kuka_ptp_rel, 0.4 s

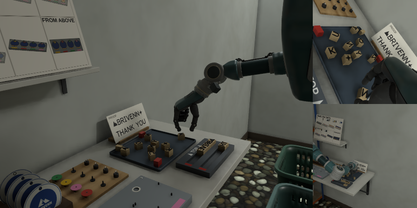R joints -19 64 3 98 80 -44 -30, 431 -399 62, 0 -1 -100, 89 46 0, 17, tips 15 24 125, 15 69 126, 6 44 74, -10 40 66, -21 39 60. Torso joints 780. Base. Camera 87 390 412, 49 -83 -29, -87 -50 -3

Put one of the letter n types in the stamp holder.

PTP_REL {A1 11.99, A2 -2.44, A3 -6.74, A4 -10.47, A5 7.20, A6 -6.88, A7 -16.25}
GRIP(17.1)
